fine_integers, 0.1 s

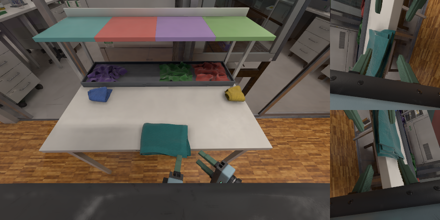R 327 -154 812, 74 63 -24, 31 0 95, 54. L 307 -57 819, 92 -24 -30, -31 0 -95, 55. Base. Head 0 52. Camera 175 0 1338, 62 0 -78, 0 -100 0
32670,-15351,81201,11173,18903,16234,5352,30713,-5708,81862,-13458,16086,-12466,5478,0,0,0,-12,8992

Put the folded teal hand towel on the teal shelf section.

32912,-15351,80774,11045,19060,16380,5352,30988,-6625,80661,-13415,16144,-12496,5628,2,1,0,-5,8976
